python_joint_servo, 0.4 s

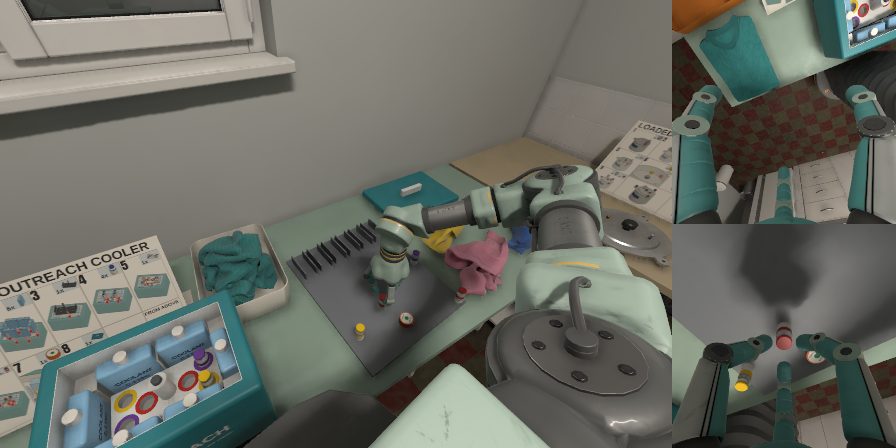R joints 68 74 -101 106 -126 72 -7, 371 -440 83, 0 0 -100, -92 -40 0, 33, tips 0 -24 147, 21 12 146, -21 12 146. L joints -14 133 16 85 -85 111 -119, 412 465 542, 0 0 -100, 0 -100 0, 142, tips 0 82 147, 71 -41 147, -71 -41 147. Torso joints 488. Base. Head -38 41. Camera 91 -52 731, 59 -46 -66, -62 -79 0
right.servo_j([1.194, 1.294, -1.764, 1.852, -2.201, 1.258, -0.120])
right.gripper.move(0.033)
right.move_thumb(0.000, -0.024, 0.147)
right.move_index(0.021, 0.012, 0.146)
right.move_middle(-0.021, 0.012, 0.146)
left.servo_j([-0.244, 2.319, 0.286, 1.486, -1.481, 1.944, -2.074])
left.gripper.move(0.142)
left.move_thumb(0.000, 0.082, 0.147)
left.move_index(0.071, -0.041, 0.147)
left.move_middle(-0.071, -0.041, 0.147)
torso.move(0.488)
base.move(0.000, 0.000, 0.000)
head.move(-0.665, 0.720)

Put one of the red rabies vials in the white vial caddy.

right.servo_j([1.137, 1.261, -1.770, 1.811, -2.217, 1.190, -0.088])
right.gripper.move(0.027)
right.move_thumb(0.000, -0.021, 0.146)
right.move_index(0.018, 0.010, 0.145)
right.move_middle(-0.018, 0.011, 0.145)
head.move(-0.662, 0.720)
